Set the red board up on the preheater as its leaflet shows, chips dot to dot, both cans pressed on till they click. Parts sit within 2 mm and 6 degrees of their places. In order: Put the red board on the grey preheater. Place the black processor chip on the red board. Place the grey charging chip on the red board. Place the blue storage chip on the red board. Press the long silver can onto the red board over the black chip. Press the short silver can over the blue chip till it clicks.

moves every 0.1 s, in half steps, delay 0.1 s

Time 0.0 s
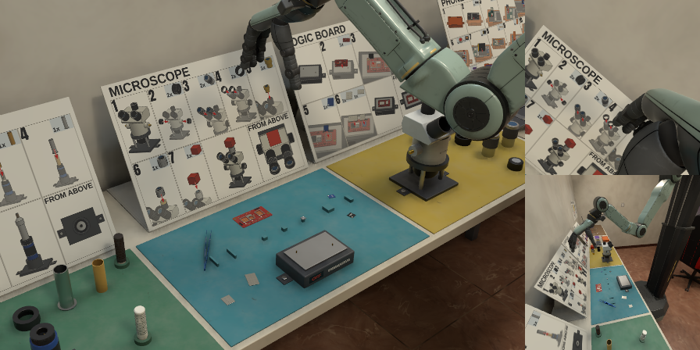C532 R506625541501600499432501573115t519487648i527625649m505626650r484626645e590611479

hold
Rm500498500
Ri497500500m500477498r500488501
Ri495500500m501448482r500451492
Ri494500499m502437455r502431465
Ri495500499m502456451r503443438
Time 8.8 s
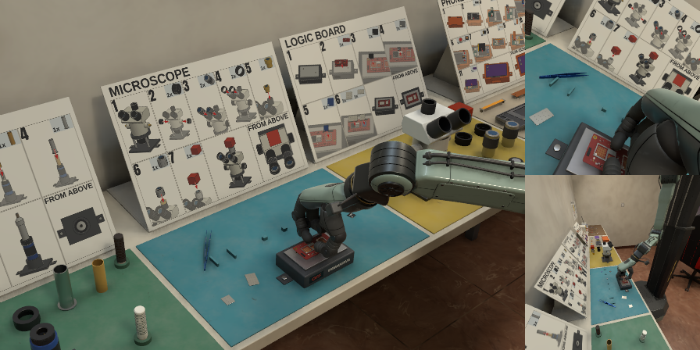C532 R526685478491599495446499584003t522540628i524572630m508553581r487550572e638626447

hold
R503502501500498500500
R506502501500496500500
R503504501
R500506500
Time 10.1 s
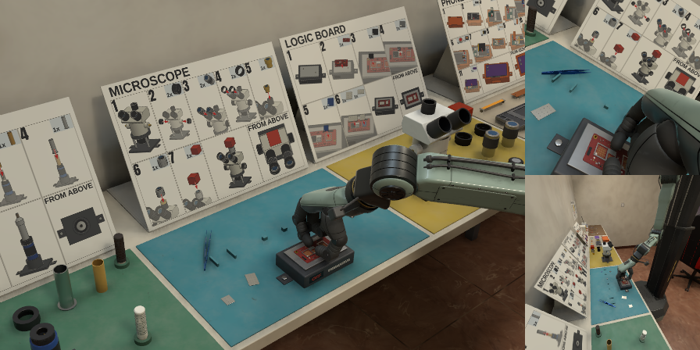C532 R527687478491599495444499583003t522540628i524572630m508553581r487550572e638626446

Rt500499500i500501500m500500501
R500496500m500500501
R500490500t500498500i500502500
R501484502t500499500m500500503r500499503
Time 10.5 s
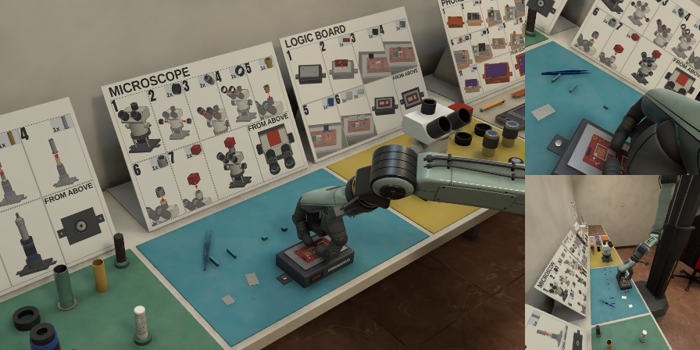C532 R527687478491599495444499583004t522539628i524573630m508553581r487550572e638626446

R505480504m500500506r500499505
R509480506m500500506r500499506
R509482506i500501500m500500505r500500504
R507488503r500500503
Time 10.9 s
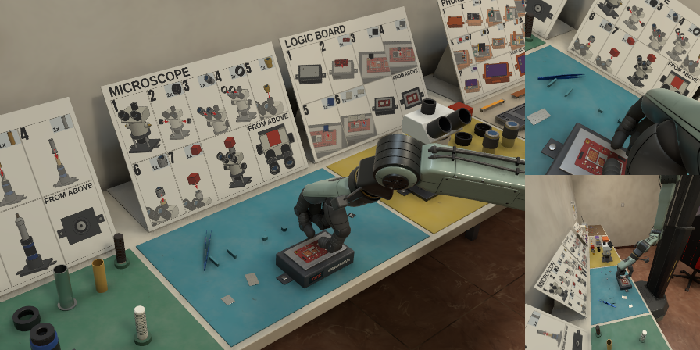C532 R528682479491599495444499583006t522538628i524574630m508552588r487548578e640626446

hold
hold
R500500500
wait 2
R511490521500498500500t501501501i500498500
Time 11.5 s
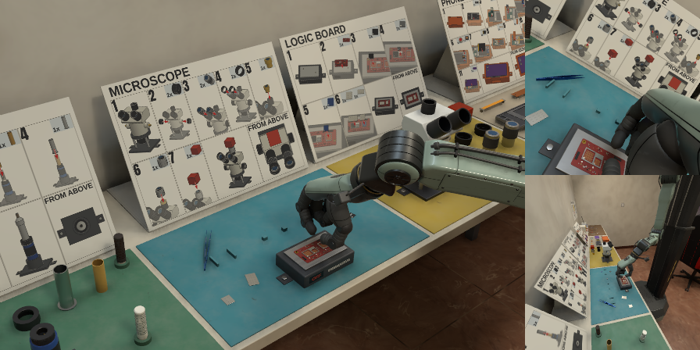C532 R529681479491599495444499583006t522538628i524575630m508552589r487548580e640626446

R525482543500494500500t501502500i500498499r500500499
R536488565500490500500t500501500i500499500r500500501
R540502579500488500500i500499500r499500500
R543508584500488500500t500499500i500500501r500500501
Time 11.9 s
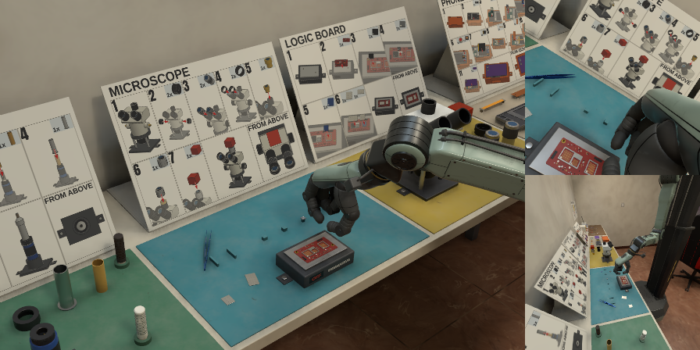C532 R534679488492599494441500580004t523540628i524573630m508552589r487548579e643625444

R544508581499488498500t500500501
R544508581502488499500
R545508583502488499500
R538512573502490499500
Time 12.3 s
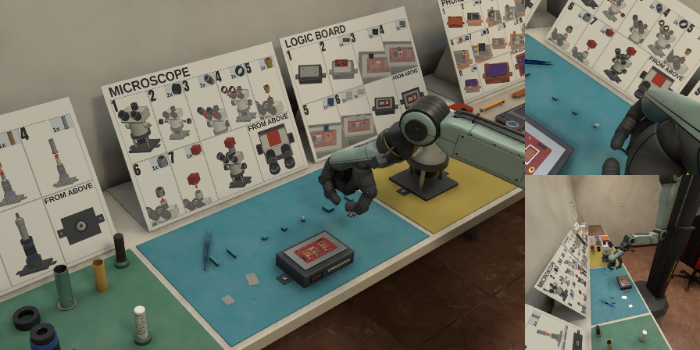C532 R544681506492599492433501574004t522539629i524573631m508552589r487548580e642625441

R528520553502494499500
R516520533502496499500t500500499
R507512515
hold
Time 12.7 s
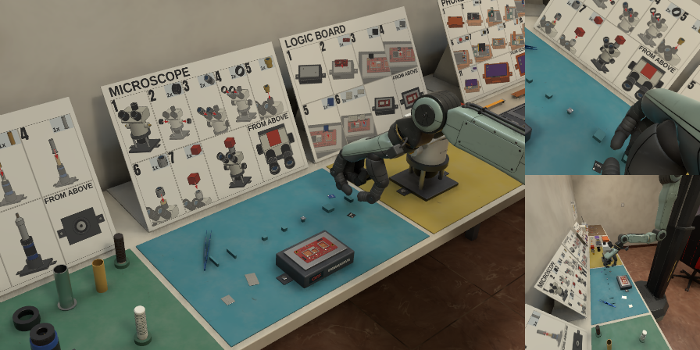C532 R551685518493599492428501570004t522540629i524573631m508552589r487548580e638626443

hold
R500502500
R498518501500502500500
R496534500500504500500
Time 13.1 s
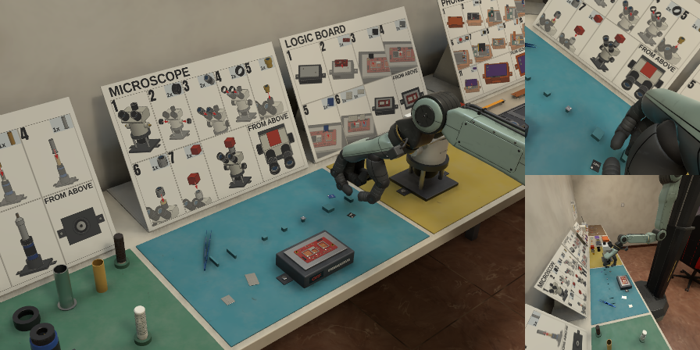C532 R551686519493599492429501570004t522540628i524573631m508552589r487548580e638626443

R494538499
R496532498500502500500
R499526498
R500520500
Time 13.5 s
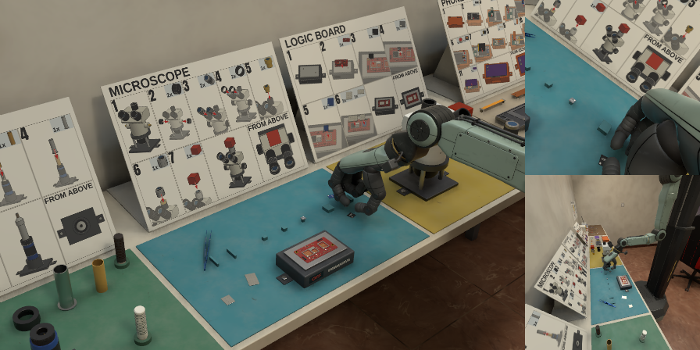C532 R550693518494599492430501572004t522540628i524573631m508552589r487548580e637626444

R500514500
R500510500
R500506500
hold
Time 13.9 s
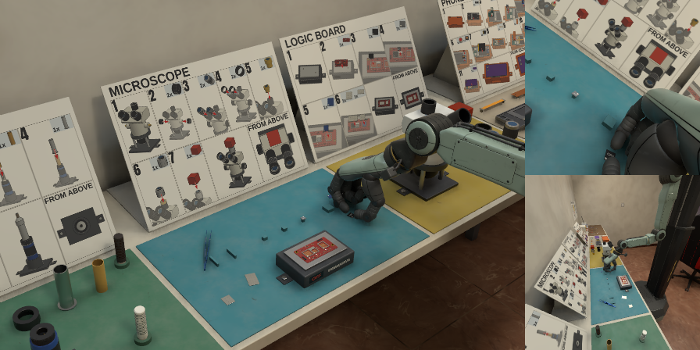C532 R550696518493599492430501572004t522540628i524573631m508552589r487548580e637626444

hold
Rt500501500i500498500
Rt500504500i500495500
hold
Rt500504500i501495500
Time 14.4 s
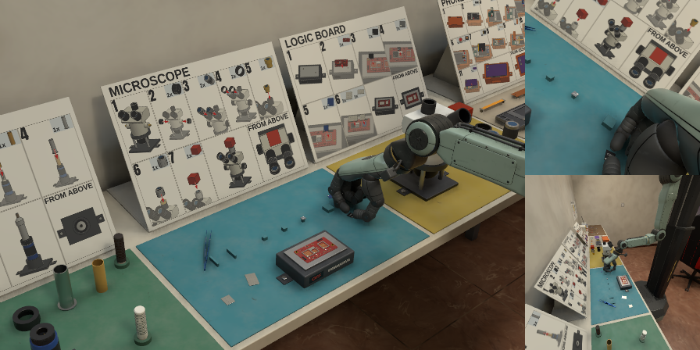C532 R550696519493599492430500572000t522542629i524570631m508552589r487548580e637626444

Rt500500499i500499500r500500499
Ri500498499m500500498r500500497
Rt500502499i500497499m500500497
Rm500500496r500500497
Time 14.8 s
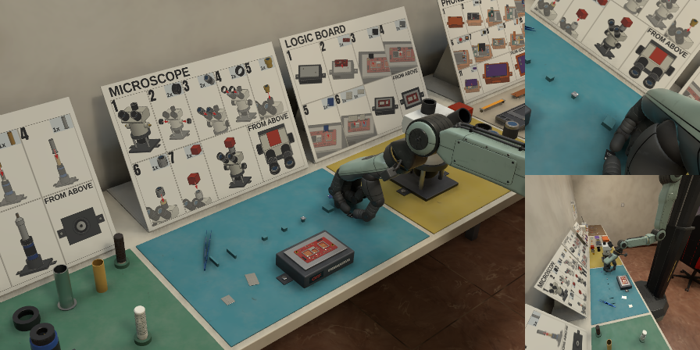C532 R550696519493599492430501572001t522541628i524570631m508552588r487548578e637626444

R501498497m500500497r500501497
R501494497m500500498
R500488500
R498482501m500500499
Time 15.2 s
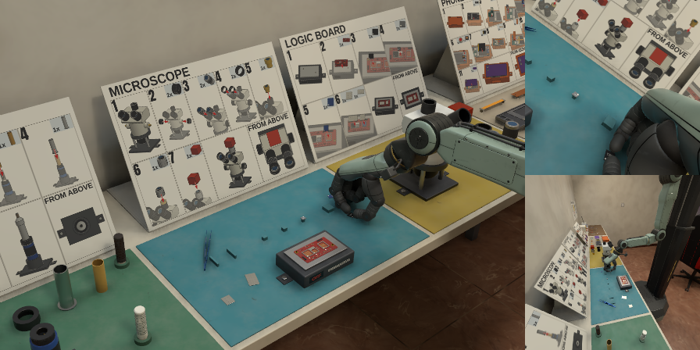C532 R550695518493599492430501572000t522541629i524569631m508552584r487549575e637626444

R500478500
R502478499
R500484500
hold
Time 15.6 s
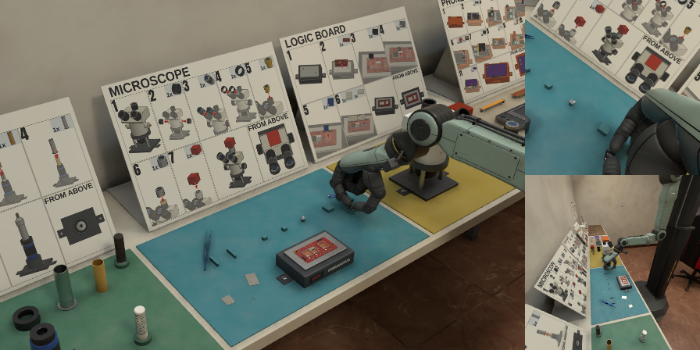C532 R550691518493599492430501572000t522541629i524569631m508552584r487549575e637626443

hold
hold
R487488480500504500500
R473478458500506500500
R463480438500508500500
